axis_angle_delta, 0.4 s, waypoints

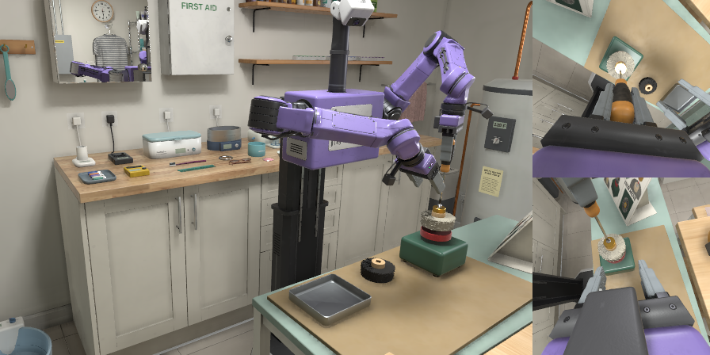R 486 -53 308, 2 71 -71, 100 -2 0, 60. L 453 71 368, 1 0 -100, 35 -94 0, 30. Base. Camera 1137 -1088 657, -77 56 -29, 58 81 2

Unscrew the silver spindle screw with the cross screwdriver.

right position: 0.0 0.0 0.0; rotation: -0.95 0.31 -0.11 1.0; gripper: 5.9
left position: 0.0 0.1 0.0; rotation: -0.01 0.01 -1.00 39.5; gripper: 2.1
base: 0.0 0.0 0.0
